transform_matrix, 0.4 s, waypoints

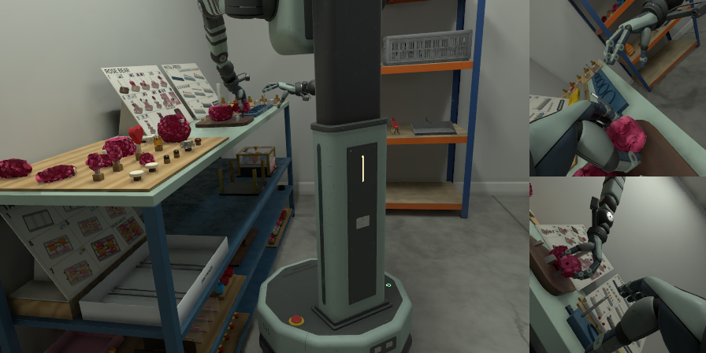R 640 -139 861, 45 64 -62, 24 58 78, 81, tips 13 -10 103, 18 89 104, 3 89 105, -11 90 102. L 607 18 842, -7 -12 -99, -80 60 -2, 44, tips 12 -7 105, 18 -64 105, 3 -65 105, -11 -63 102. Base. Camera -986 681 1026, 87 -40 -28, -44 -90 -7
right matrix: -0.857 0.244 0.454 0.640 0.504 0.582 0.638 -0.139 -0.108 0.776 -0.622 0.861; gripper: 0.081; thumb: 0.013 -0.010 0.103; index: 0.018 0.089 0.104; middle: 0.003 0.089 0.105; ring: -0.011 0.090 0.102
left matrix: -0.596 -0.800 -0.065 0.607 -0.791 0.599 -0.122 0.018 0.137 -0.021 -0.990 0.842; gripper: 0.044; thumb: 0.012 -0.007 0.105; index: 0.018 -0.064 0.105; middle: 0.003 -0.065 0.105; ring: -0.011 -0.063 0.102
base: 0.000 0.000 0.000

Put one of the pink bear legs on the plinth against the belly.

right matrix: -0.857 0.245 0.454 0.640 0.504 0.581 0.639 -0.138 -0.108 0.776 -0.621 0.862
left matrix: -0.596 -0.800 -0.065 0.606 -0.791 0.599 -0.122 0.018 0.137 -0.021 -0.990 0.835; gripper: 0.028; thumb: 0.013 -0.025 0.103; index: 0.017 -0.054 0.103; middle: 0.003 -0.060 0.104; ring: -0.011 -0.060 0.101
base: 0.000 0.000 -0.001
